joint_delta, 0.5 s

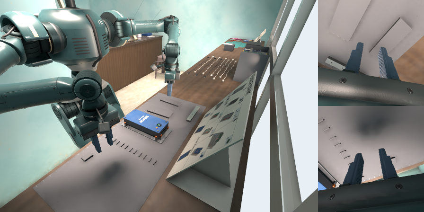R joints 67 57 -72 109 -101 93 62, 432 -263 92, 0 0 -100, -21 -98 0, 30. L joints 96 42 -108 107 -89 75 -93, 438 168 92, 1 -1 -100, -38 92 -1, 30. Torso joints 430. Base. Camera 754 -465 462, -43 72 -54, 85 52 2

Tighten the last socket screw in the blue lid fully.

R500500500500500501500500 L502520497513498504492500 B500500500
